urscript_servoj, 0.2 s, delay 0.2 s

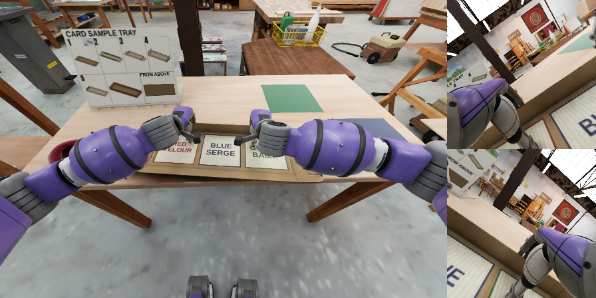R joints 94 40 -88 113 7 -74 87, 582 -92 878, 39 -1 -92, 92 -2 39, 64, tips 14 -11 123, 21 69 126, 4 68 126, -12 69 122. L joints 71 45 -59 114 7 -66 66, 586 144 877, 38 -1 -92, -92 2 -38, 62, tips 16 9 123, 21 -68 126, 5 -68 126, -12 -70 122. Torso joints 401. Base. Camera 170 3 1274, 62 3 -78, 4 -100 0
servoj([1.6364, 0.6991, -1.5399, 1.9733, 0.1152, -1.2926, 1.5223]) # right
rq_move(84) # right
set_thumb([0.014, -0.011, 0.123]) # right
set_index([0.021, 0.069, 0.126]) # right
set_middle([0.004, 0.068, 0.126]) # right
set_ring([-0.012, 0.069, 0.122]) # right
servoj([1.2444, 0.7859, -1.0369, 1.9898, 0.1145, -1.1460, 1.1457]) # left
rq_move(91) # left
set_thumb([0.016, 0.009, 0.123]) # left
set_index([0.021, -0.068, 0.126]) # left
set_middle([0.005, -0.068, 0.126]) # left
set_ring([-0.012, -0.070, 0.122]) # left
set_torso([0.401])
set_base([0.000, 0.000, 0.0000])

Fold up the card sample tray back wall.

servoj([1.6211, 0.6962, -1.5503, 1.9608, 0.0776, -1.2838, 1.5369]) # right
rq_move(88) # right
set_thumb([0.015, -0.010, 0.124]) # right
set_index([0.021, 0.068, 0.126]) # right
set_middle([0.004, 0.068, 0.125]) # right
set_ring([-0.012, 0.068, 0.122]) # right
servoj([1.2200, 0.7794, -1.0445, 1.9816, 0.0545, -1.1303, 1.1707]) # left
rq_move(138) # left
set_thumb([0.019, 0.005, 0.124]) # left
set_index([0.020, -0.062, 0.124]) # left
set_middle([0.004, -0.062, 0.123]) # left
set_ring([-0.012, -0.061, 0.119]) # left
set_base([0.000, 0.000, 0.0001])
